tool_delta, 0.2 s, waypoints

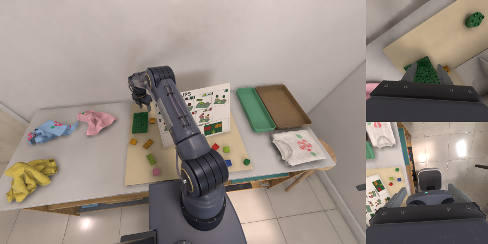R 397 347 14, 0 100 0, 14 0 -99, 110. L -242 761 638, 0 100 0, 89 0 -45, 53. Base. Head 82 55. Camera 832, 0 82 57, 100 0 0

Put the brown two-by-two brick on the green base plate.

R500500500500500500500 L518506500500500483505 B500500500
